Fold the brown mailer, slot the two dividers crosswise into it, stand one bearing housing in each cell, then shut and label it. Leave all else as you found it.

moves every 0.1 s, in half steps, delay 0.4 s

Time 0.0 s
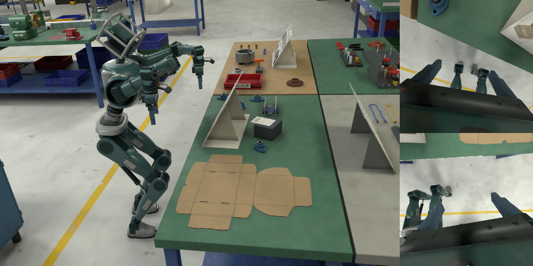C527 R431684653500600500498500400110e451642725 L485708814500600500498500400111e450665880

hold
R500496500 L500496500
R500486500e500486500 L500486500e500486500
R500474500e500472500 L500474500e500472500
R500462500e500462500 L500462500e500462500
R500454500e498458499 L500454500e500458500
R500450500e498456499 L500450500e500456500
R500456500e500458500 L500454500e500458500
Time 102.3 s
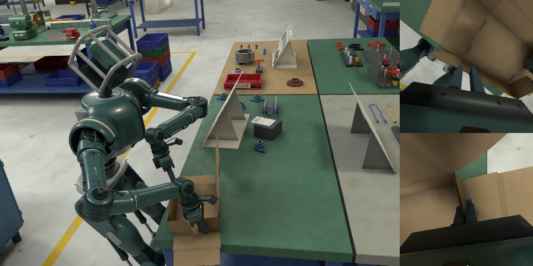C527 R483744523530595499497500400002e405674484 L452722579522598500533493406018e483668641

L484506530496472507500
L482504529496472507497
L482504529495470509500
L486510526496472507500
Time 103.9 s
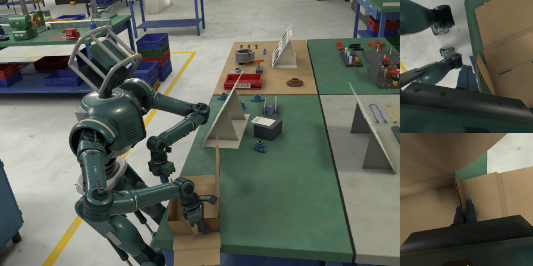C527 R483744523530595499497500400002e405675484 L442741595507600500580494441000e484683654

L552488508500514500500
L555488500500516500500
L552488492502516501500
L550490484502514501500
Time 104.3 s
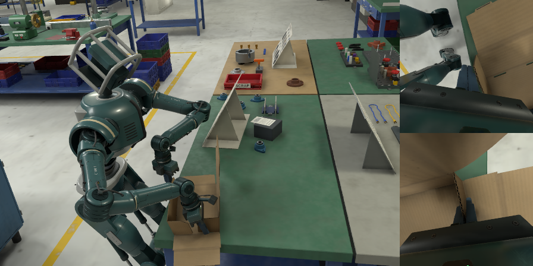C527 R483744523530595499497500400002e405675484 L447741597507600500579495438000e485681657

R500516500500498500500 L546490475501514498500
L541488468501516498500
L531492460500516500500
L524496456502514501500
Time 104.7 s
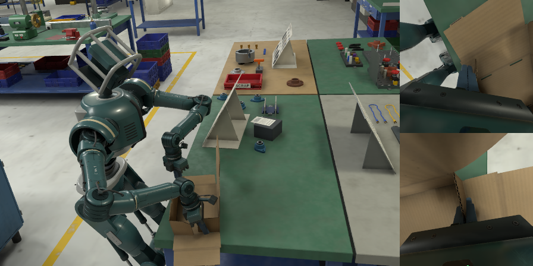C527 R483744523530595499497500400002e405675484 L458738596506600500571495430000e487677663

L518496451502514501500
L509496446500516500500
L500500450500516500500
L494502453501514498500
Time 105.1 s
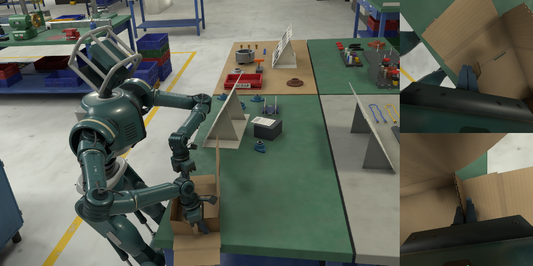C527 R483744523530595499497500400002e405675484 L466736589507600500562496422000e487674660

L488506459501514498500
L483506465500516500500
L481506472500516500500
L483506477500514500500
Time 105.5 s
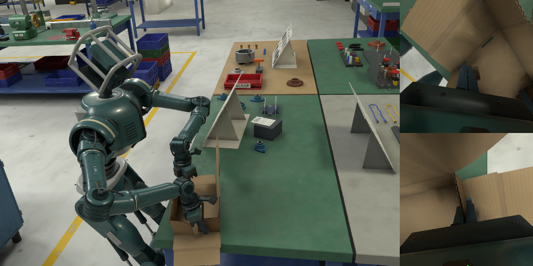C527 R483744523530595499497500400002e405675484 L467735578507600500553497415000e486673651

L487506486
hold
hold
hold
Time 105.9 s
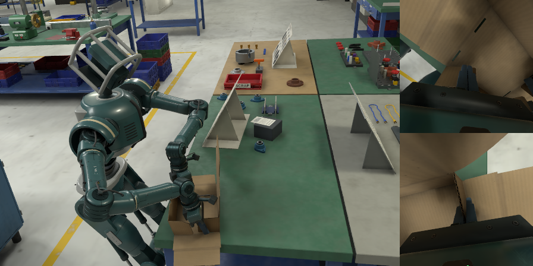C527 R483744523530595499497500400002e405675484 L463736571507600500542497409000e483673643

hold
hold
L503502499
hold
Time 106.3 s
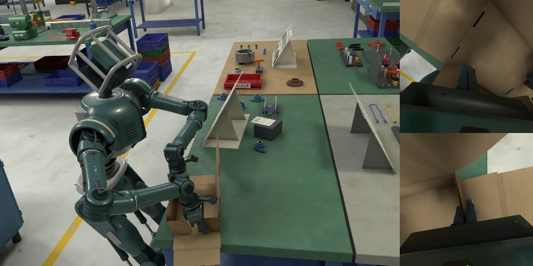C527 R483744523530595499497500400002e405675484 L462737570507600500540497409000e482674641

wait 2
L517488519500494500500
L532474541500488500500
L526462548495490502500
L511454547490494501500
L504450546490496501500
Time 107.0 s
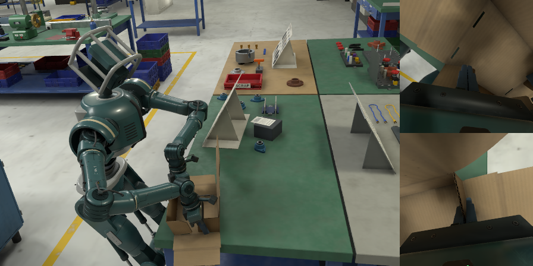C527 R483744523530595499497500400002e405675484 L462737570507600500540497409000e482674641

L505452544488496500500
L514472542484494500500
L523494540480492503500
L530504541478492502500
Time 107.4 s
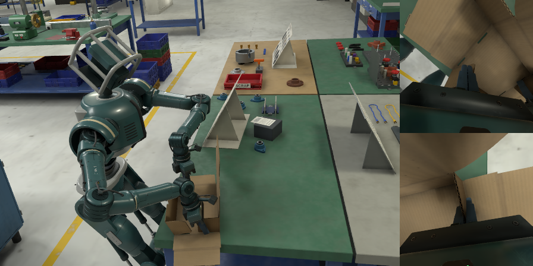C527 R483744523530595499497500400002e405675484 L467729579507600496547493412000e487670653

L534504542477490501500
L536502538478490502500
L540502536478492502500
L548510533476494503500
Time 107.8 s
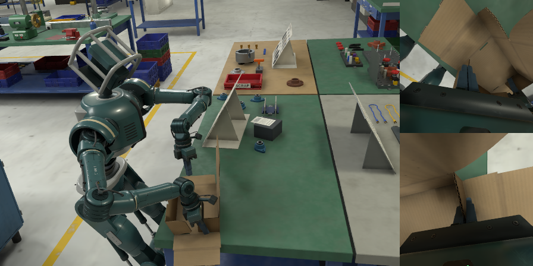C527 R483744523530595499498500400002e405675484 L470722589507598484551483416000e489668670

L553520529475494504500
L555524528477494505500
L554524527477496505500
L553526529475496504500
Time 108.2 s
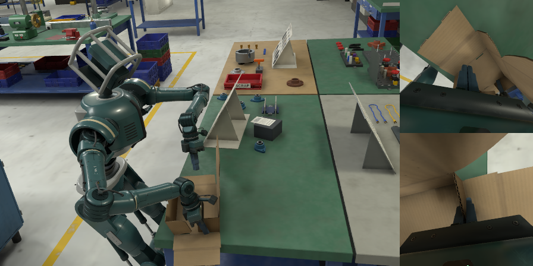C527 R483744523530595499498500400002e405675484 L477723598508594467556469424000e486672690

L552528526477496505500
L549526506481496506500
L545522484485498506500
L544520474487500507500
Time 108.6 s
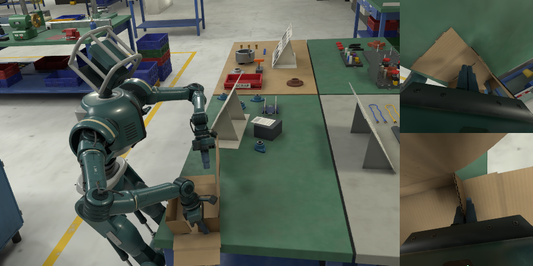C527 R483744523530595499498500400002e405675484 L489727604506587450561457433000e478677707

L543518471487498507500
L527516467491498504500
L508514461497500501500
L499514456
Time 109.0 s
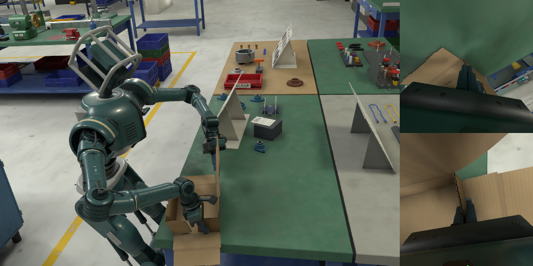C527 R483744523530595499498500400002e405675484 L500732606504578438564450441000e474681711

L497510460
L500506475
L500502491
hold
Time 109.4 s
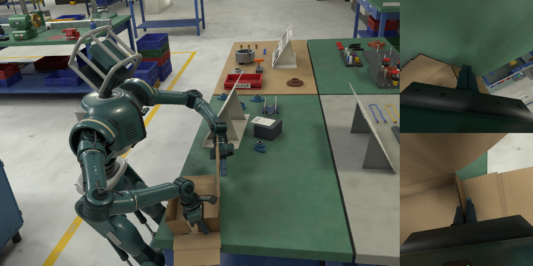C527 R483744523530595499498500400002e405675484 L505736599502574433566449445000e476685705

hold
L493500501
L481498501
L467498502504500500500
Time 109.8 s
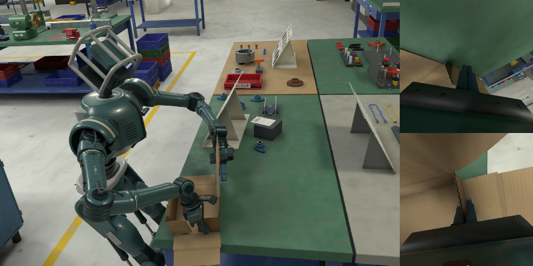C527 R483744523530595499498500400002e405675484 L505737593502574433566449445000e478687700

L455498503509500500500
L451498498513500498500e507486495
L451500494516502495500
L451498482518502492500
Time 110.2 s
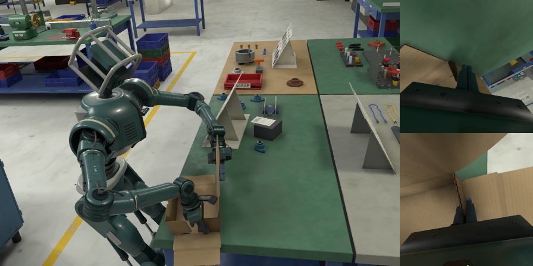C527 R483744523530595499498500400002e405675484 L502737594502575433566449445000e478687701

L453498474518502487500
L459500466520506484500
L469502460520508481500
L478502453520510477500
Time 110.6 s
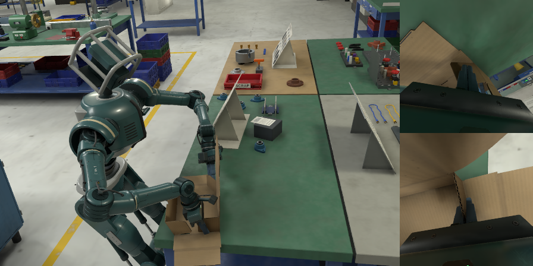C527 R483744523530595499498500400002e405675484 L491736593504581442564453439000e479684700

L483502447521512475500
L494502458518510480500
L503500470513510484500
L506502476512510486500
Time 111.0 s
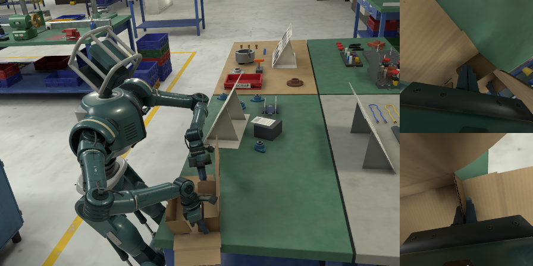C527 R483744523530595499498500400002e405675484 L483736585514588454555454430000e484683688

L505502475512510486500
L508502473515512485500
L513500473519516486500
L515498472519518486500
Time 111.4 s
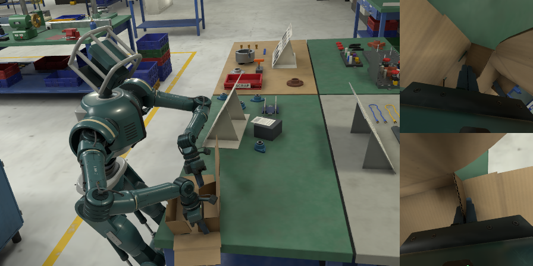C527 R483744523530595499498500400002e405675484 L482736577524590463542457420000e486681671

L518500476518516487500
L512500486512510491500
hold
hold
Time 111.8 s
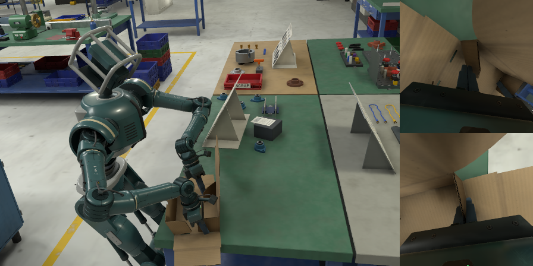C527 R483744523530595499498500400002e405675484 L484736571531591472528464411000e487678660

hold
L487502520492502510500
L473504540484504516500
L477502549480508516500
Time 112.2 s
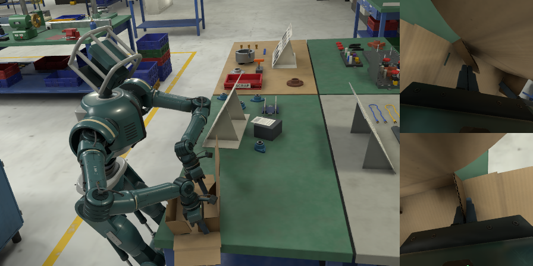C527 R483744523530595499498500400002e405675484 L486736569534591477521469407000e486675654

L488500551476512514500
L499500547474516513500
L506498547475518512500
L502486551479518509500
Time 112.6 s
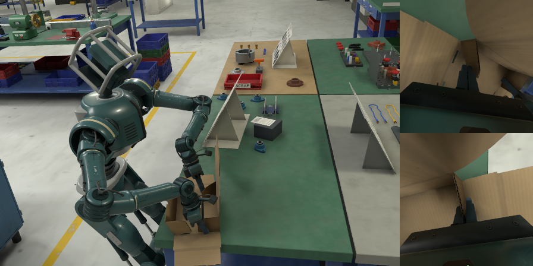C527 R483744523530595499498500400002e405675484 L482736575526591469521463410000e487676661

L494472556484514505500
L491462559485512503500
L490462563483514502500
L487478568483514502500e452476599
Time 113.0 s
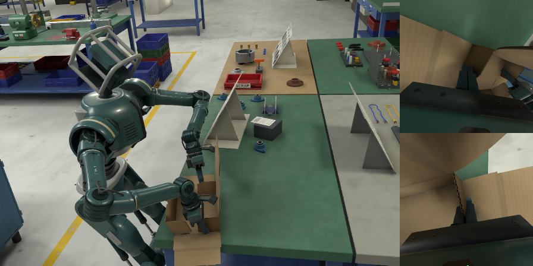C527 R483744523530595499498500400002e405675484 L482735586514585450514448416000e486679684

R498514499 L485492574484512500500
R499508497 L486498579482512499500
R499500497 L488502576482514499500
R499498497504502500500 L492520564489510499500
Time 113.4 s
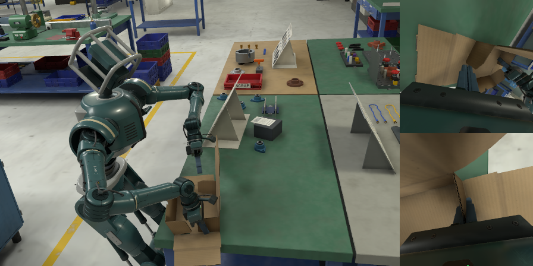C527 R483744523530595499498500400002e405675484 L479727600506578438507438422000e479675706

R500496496510500499500 L494540552493504501500
R502496496512500500500 L496548545
R501496498512500500500 L497548542497502501500
L498530524
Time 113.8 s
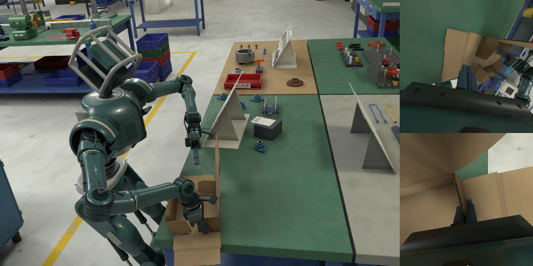C527 R483744523530595500498500400002e405674484 L476727617501569428500428431000e464671726

hold
hold
L500500500
hold
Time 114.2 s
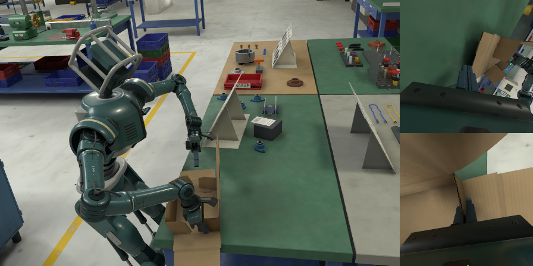C527 R483743522530595507498508400002e403674484 L475737626499567426499426433000e455672733

hold
hold
R499502502 L499500502
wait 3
L504514480500502500500
L509528464500504500500
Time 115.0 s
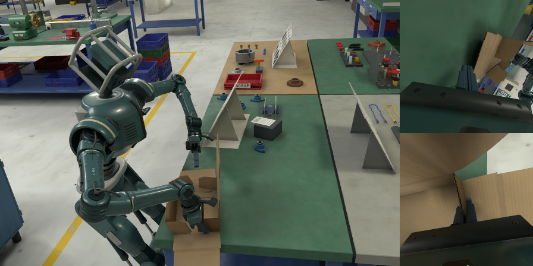C527 R483743522530595507498508400002e403674484 L475737626499567426499426433000e454672733

L506522464
L501508473e526506478
L499502477
L499502477
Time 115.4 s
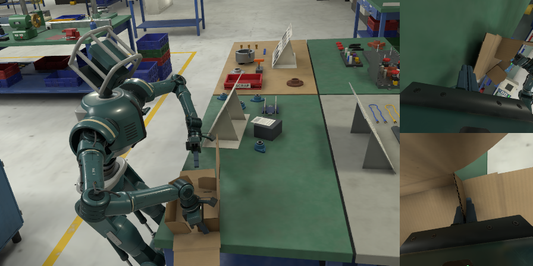C527 R483743522530595507498508400002e403674484 L475738625499567426499426433000e456673732

L499502486
hold
hold
R500500500496500500500 L501502498
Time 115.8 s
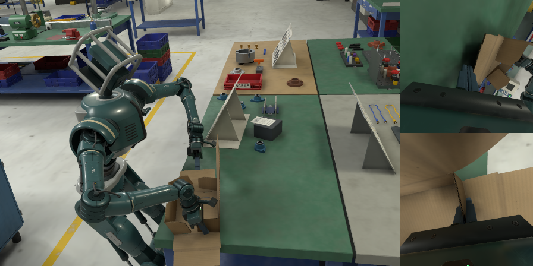C527 R483743522530595507498508400002e403674484 L476741618498567426498426433000e462676727

R499502502491500500500 L500506496
R499504502491500500500 L498508495
R499506502491500500500 L500506496
R497510501 L501506494
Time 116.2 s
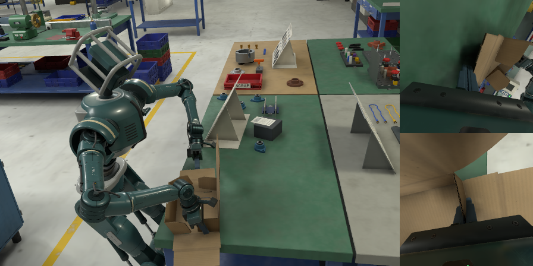C527 R483743522530595507498508400002e403674484 L476742616498567426498426433000e464676725

R498514499497498501500 L500506496
hold
L500498496
L501474489504500502500
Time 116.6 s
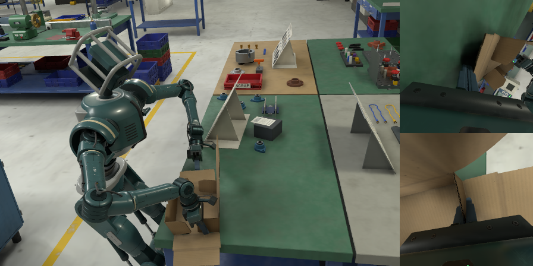C527 R483744522530595500497501400002e404675484 L476743615498567426498426433000e464677724

L502450483506500501500
L502460488
L501486494503500499500
L501498498
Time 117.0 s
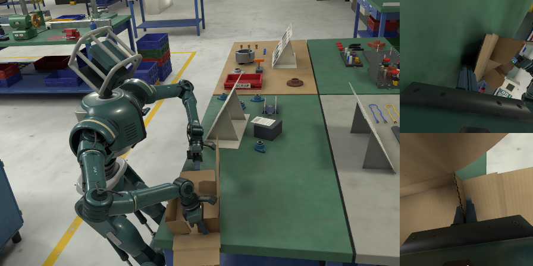C527 R483744522530595499498500400002e405675484 L476743615498567426498426433000e465678724

hold
hold
hold
L497470480
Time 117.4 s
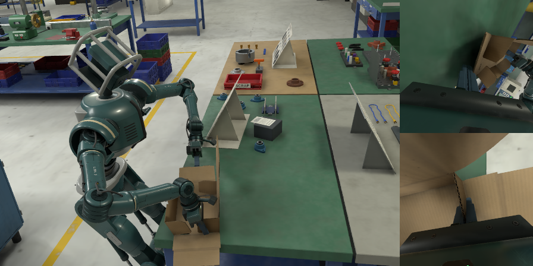C527 R483744522530595499498500400002e405675484 L476736613498570428498428430000e466675723

L495440463500498500500
R498514499500500500500 L495434456
R498514499 L495446459
L498468474
L500486491
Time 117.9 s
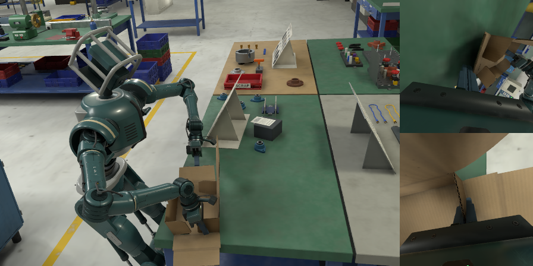C527 R483744522530595499498500400002e405675484 L476734611498570428498428430000e467675722

L501496498
hold
hold
hold
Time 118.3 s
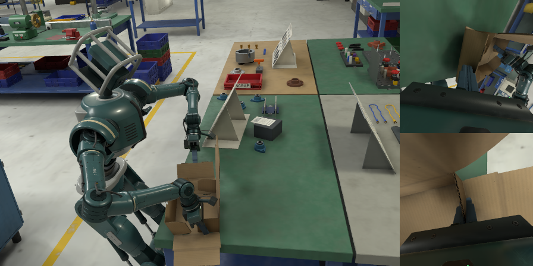C527 R483744522530595502498503400002e404675484 L475723604499570429499429430000e472673717

L501502494491500500511
L501504489484500500522e491506509
L501506489481500501500
L500510491481500501519
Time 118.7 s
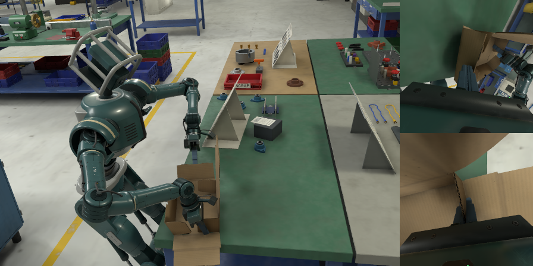C527 R483744522530595501498502400002e404675484 L475723604499570428499428430000e472673717

L500514491481500501500
L500514491481500501514
L501516489481500501500
L500516488483502502513
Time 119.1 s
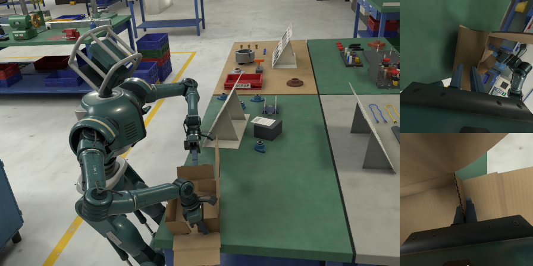C527 R483744522530595501498501400002e405674484 L475723602499563422499422437022e470674718

L498518487483502502500
L501520487482500499514
L500524488485498499500e488542498
L500522488488500500500e479552500
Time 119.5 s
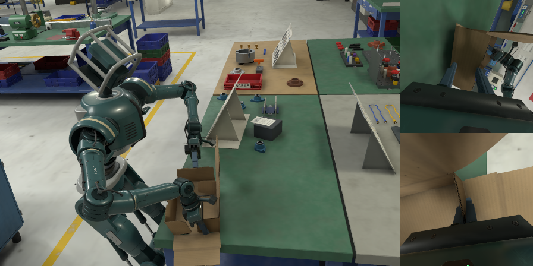C527 R483744522530595499498500400002e405674484 L475726600498551414499414449045e468678720

L499514493493502501500e484536500
Le495512502
hold
hold
